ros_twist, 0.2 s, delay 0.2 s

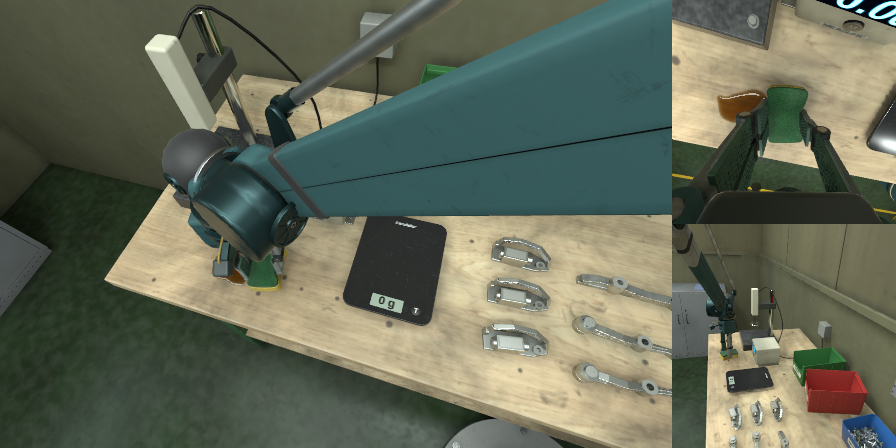R 788 359 38, 0 0 -100, -53 -85 0, 49. Camera 449 317 658, 48 -17 -86, -46 -89 -8

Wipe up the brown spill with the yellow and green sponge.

twist: {linear: {x: 0.101, y: 0.104, z: -0.008}, angular: {x: 0.00, y: 0.00, z: 0.00}}
gripper: {position: 0.046}
